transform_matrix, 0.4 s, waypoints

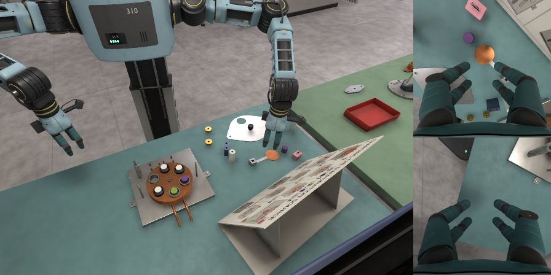R 424 -194 1029, 0 0 -100, 74 67 0, 38, tips 18 -27 131, 19 27 131, -19 28 131, -19 -27 131. L 401 476 928, 0 -1 -100, 91 -42 0, 39, tips 19 28 131, 19 -28 131, -19 -28 131, -19 28 131. Base. Camera 955 197 1555, -69 5 -72, 11 99 -3
right matrix: -0.668 0.744 -0.002 0.424 0.744 0.668 0.001 -0.194 0.002 -0.001 -1.000 1.029; gripper: 0.038; thumb: 0.018 -0.027 0.131; index: 0.019 0.027 0.131; middle: -0.019 0.028 0.131; ring: -0.019 -0.027 0.131
left matrix: 0.421 0.907 -0.001 0.401 0.907 -0.421 -0.007 0.476 -0.006 0.002 -1.000 0.928; gripper: 0.039; thumb: 0.019 0.028 0.131; index: 0.019 -0.028 0.131; middle: -0.019 -0.028 0.131; ring: -0.019 0.028 0.131
base: 0.000 0.000 0.000

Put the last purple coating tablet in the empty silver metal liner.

right matrix: -0.668 0.744 -0.003 0.424 0.744 0.668 0.002 -0.194 0.003 0.000 -1.000 1.029; gripper: 0.039; index: 0.019 0.028 0.131
left matrix: 0.426 0.904 0.002 0.393 0.904 -0.426 0.000 0.524 0.001 0.002 -1.000 0.896; gripper: 0.040; index: 0.019 -0.029 0.131
